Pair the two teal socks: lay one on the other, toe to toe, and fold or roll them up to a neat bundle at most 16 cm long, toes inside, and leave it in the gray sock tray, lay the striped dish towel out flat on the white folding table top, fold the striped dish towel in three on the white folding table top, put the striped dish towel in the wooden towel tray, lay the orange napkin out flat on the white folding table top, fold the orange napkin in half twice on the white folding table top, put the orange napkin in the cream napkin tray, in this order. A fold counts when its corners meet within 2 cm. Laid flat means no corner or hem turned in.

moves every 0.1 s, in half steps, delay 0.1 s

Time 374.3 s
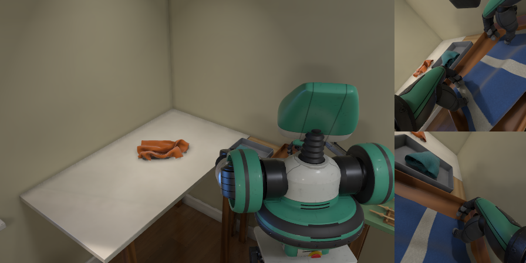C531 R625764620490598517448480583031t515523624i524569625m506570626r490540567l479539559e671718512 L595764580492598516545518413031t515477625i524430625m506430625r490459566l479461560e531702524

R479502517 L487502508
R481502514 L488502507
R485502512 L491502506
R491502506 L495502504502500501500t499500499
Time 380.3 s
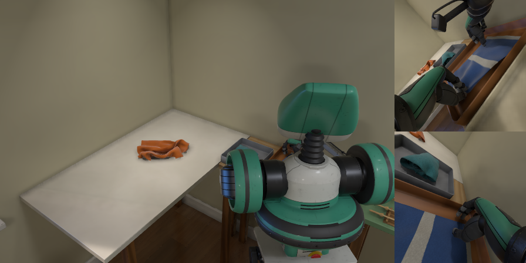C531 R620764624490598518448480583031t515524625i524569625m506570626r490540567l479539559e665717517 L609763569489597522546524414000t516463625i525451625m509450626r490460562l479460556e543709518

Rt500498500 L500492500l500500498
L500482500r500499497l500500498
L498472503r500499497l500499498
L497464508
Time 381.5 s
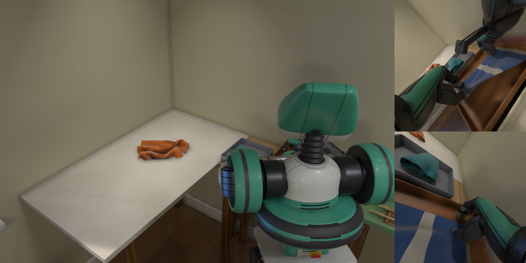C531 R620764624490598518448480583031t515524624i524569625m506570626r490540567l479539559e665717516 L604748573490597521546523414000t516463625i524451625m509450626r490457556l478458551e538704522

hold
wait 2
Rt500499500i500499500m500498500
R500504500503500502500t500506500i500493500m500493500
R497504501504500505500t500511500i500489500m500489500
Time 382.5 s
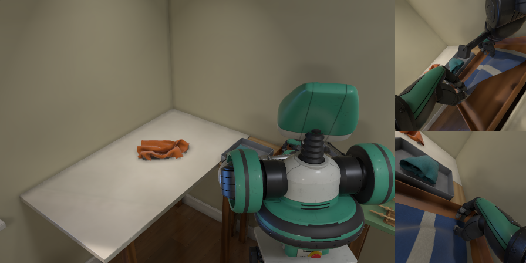C531 R619764624486597522449474582019t515530624i524563625m506563625r490540566l479539559e665718515 L604748573489597521546523414000t516463625i524451625m509450626r490457556l478458551e538704522

R491504503508500505500t500504501i500496500
R491502503508500505500i500499500
R493504503507500504500t500504499i500497499m500497499
R494504501505500503500t500502500i500499500m500500499
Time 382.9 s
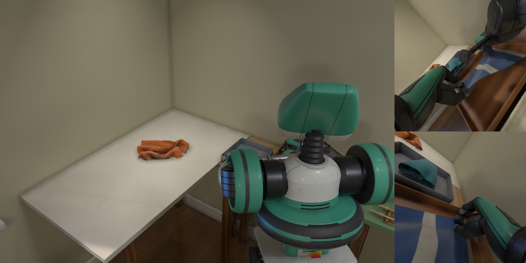C531 R617764625483595527450468580010t515534625i524559625m506559625r490540566l479539559e664720514 L604747573489597521546523414000t516463625i524451625m509450626r490457556l478458551e538704522

R496502502i500501500m500501500
Ri500501501
Ri500501500
Rt500499500
R500502500
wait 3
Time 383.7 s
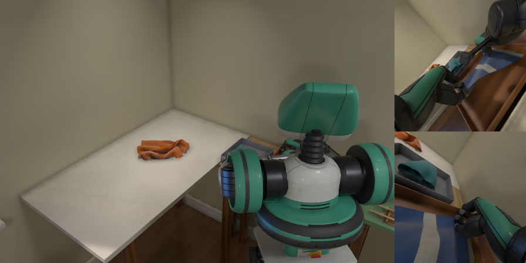C531 R616764625482594529450466580008t515536624i524559625m506559625r490540566l479539559e664720514 L604748573489597521546523414000t516463625i524451625m509450626r490457556l478458551e538704522

R501482498t500497501i500501500m500501500 L496490502500502500500
R504462498499498497500t499490501i500507500m500507500 L493482503502504501500e487486508
R509450494498498496500t500487500i500511500m500511500 L491474506502506501500
R516452486495496497500t500491500 L490472508500508500500
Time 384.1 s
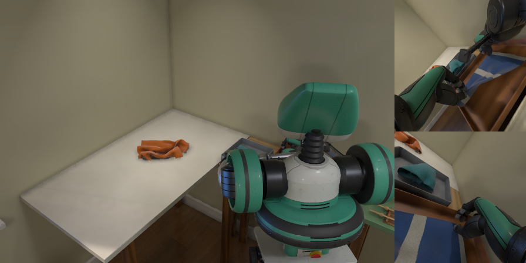C531 R617759625483594528449467579017t515530625i524562625m506563625r490540566l479539559e666720514 L603745574489597522544524413000t516463625i524451625m508450626r490457556l478458551e536703523

R525464480493496496500 L490474508500506500500
R532480476495496497500 L493478507500506500500
R542490468495496497500 L493482507500504500500
R548492462495496497500 L494484506500504500500
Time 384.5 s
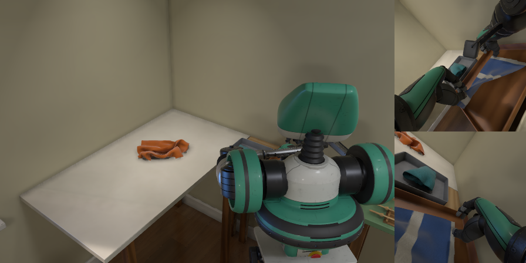C531 R623753620485596524446471579032t515523625i524570625m506570625r490540566l479539559e672717512 L601740576491597522540524411000t516463625i524451625m508450626r490457556l478458551e533700525

R553492458495496497500 L495486504500504500500
R551494459496496500500 L496490502
R543498466496496500500 L496494502500502500500
R534502474
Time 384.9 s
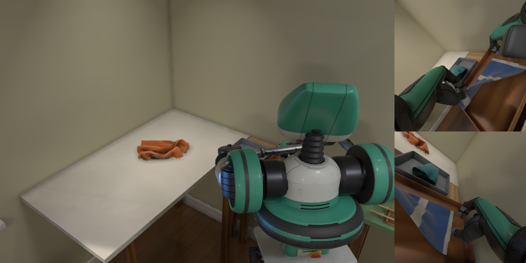C531 R635752611486597521443475578032t515523625i524570625m506570625r490540566l479539559e683715503 L600737576491597522537524410000t516463625i524451625m508450626r490457556l478458551e531699525

R519500486498498499500 L499498502500502500500
hold
hold
hold
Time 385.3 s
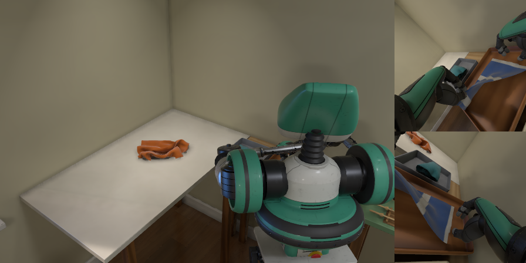C531 R637752609486597520443476578032t515523625i524570625m506570625r490540566l479539559e685715502 L600737577491597522537524410000t516463625i524451625m508450626r490457556l478458551e530699525

hold
R495502490500508500500 L486500510500502500500
R493504478500516500500 L475502520500504500500
R490506475500518500500 L470500524501506498500
R489508474500518500500 L473500523501508498500
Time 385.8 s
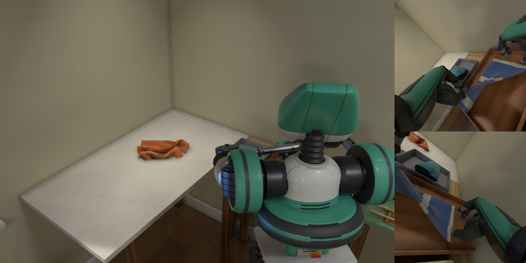C531 R637752607487597521447476581032t515523625i524570625m506570625r490540566l479539559e686715499 L598738579491597522535524410000t516463625i524451625m508450626r490457556l478458551e527699525

R487512475500520500500 L473504523500506500500
R490514479500518500500 L476506523500506500500
R493510486500510500500 L486504515e484492502
hold
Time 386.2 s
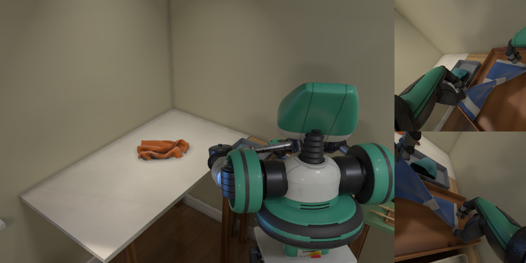C531 R634755602490597522459476588032t515523625i524570625m506570625r490540566l479539559e687718494 L592738584493597523531524408000t516463625i524451625m508450626r490457556l478458551e521699525

hold
hold
hold
R502502501
R502506504
